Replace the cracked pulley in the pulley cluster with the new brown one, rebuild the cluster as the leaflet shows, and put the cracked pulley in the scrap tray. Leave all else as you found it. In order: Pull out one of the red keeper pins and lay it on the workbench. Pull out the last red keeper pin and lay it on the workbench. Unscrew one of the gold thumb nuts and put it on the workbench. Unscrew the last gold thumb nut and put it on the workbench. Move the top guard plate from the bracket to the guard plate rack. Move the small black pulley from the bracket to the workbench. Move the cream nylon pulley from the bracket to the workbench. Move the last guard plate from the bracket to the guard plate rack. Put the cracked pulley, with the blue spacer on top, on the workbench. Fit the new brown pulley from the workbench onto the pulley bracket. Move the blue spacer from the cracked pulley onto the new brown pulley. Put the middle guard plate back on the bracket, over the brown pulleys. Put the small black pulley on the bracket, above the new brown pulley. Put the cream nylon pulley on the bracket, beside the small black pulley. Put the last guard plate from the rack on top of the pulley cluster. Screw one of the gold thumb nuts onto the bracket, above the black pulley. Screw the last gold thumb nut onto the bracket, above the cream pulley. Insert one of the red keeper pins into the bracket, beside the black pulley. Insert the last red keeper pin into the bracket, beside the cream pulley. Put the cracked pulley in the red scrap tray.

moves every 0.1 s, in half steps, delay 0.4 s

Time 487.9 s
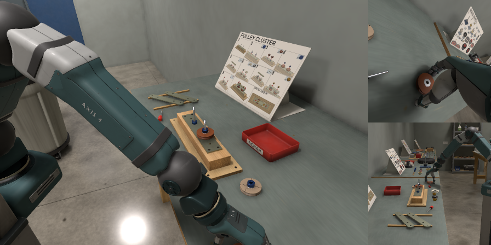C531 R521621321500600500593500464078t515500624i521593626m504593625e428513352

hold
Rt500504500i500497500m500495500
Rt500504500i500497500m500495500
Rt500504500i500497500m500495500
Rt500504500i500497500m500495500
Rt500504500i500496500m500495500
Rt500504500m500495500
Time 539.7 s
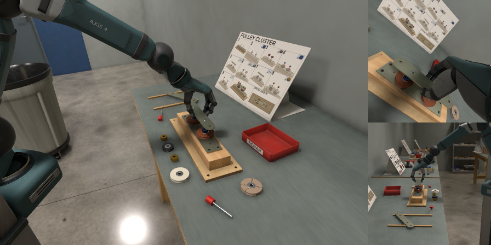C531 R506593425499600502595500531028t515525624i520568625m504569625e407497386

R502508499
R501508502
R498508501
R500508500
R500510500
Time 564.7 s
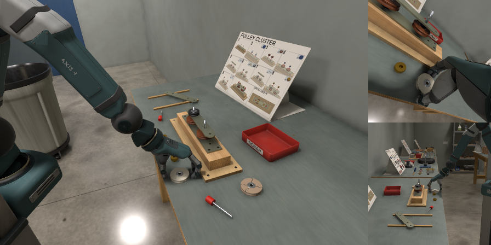C531 R488621383500600500600500506067t515505625i521587625m504587625e408496375

Rt500504500i500495500m500495500
Rt500504500i500495500m500495500
Rt500499500i500501500m500495500
Rt500504500i500498500m500499500
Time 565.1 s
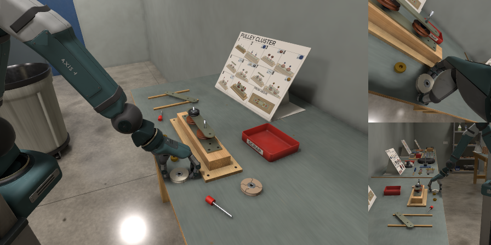C531 R488621383500600500600500506056t515509625i521580625m504581625e408496375

Rt500511499i500494499m500498499
Rt501518498i500490498m500497498
Rm500495498
Rt501517498i499489498m500493499
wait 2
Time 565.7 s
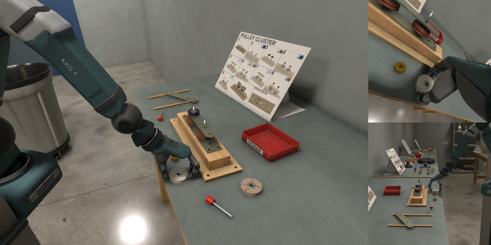C531 R488621383500600500600500506051t515511624i521577625m504577625e408496375

hold
hold
R499480498
R497460499
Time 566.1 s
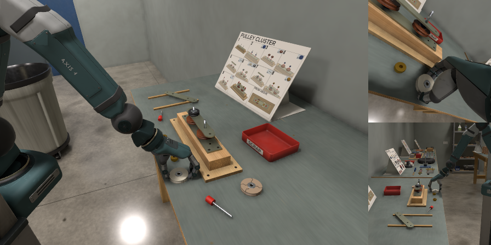C531 R488621383500600500600500506050t515512624i521577625m504577625e408496375

R497444502
R498438505
R504434507
R507430508500498500500
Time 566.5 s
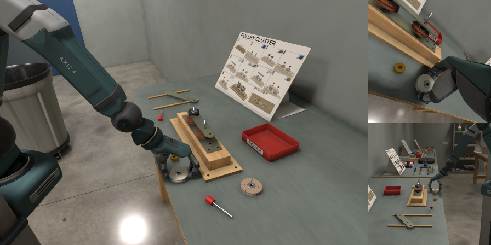C531 R488618383500600500600500506050t515512624i521577625m504577625e407496375

R512428514500496500500
R515428524500494500500
R521430530500494500500
R524432535500492500500
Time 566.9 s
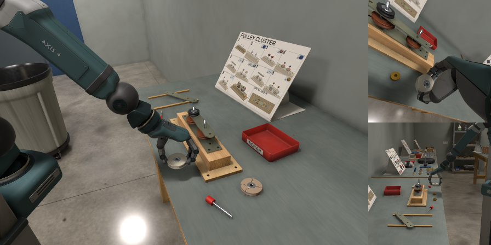C531 R488603384500600500600500506050t515512624i521577625m504577625e394491374

R531442544500490500500
R540454556501490502500
R546474562501488502500
R547490563500488500500
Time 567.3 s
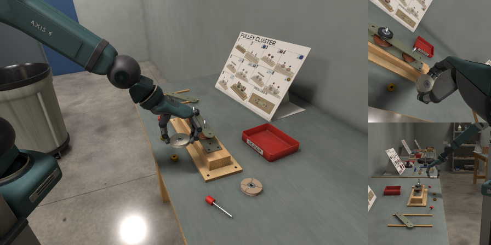C531 R491591389501600500599499510050t515512624i521577625m504577625e389490375

R546498562502490499500
R545500560502490499500
R541506553501492497500
R532514546502492499500
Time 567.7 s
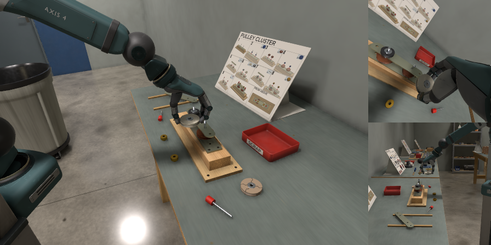C531 R499583400500600500598500518050t515512624i521577625m504577625e392491376

R518526529
R504536511500498500500
R498528501
hold
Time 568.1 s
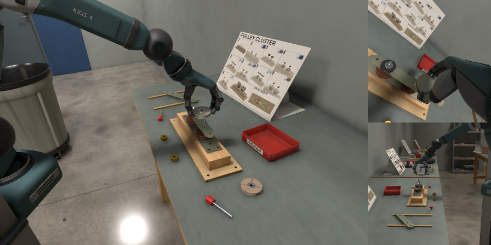C531 R508583411500600500597500524050t515512624i521577625m504577625e402494380

hold
hold
hold
R501500502
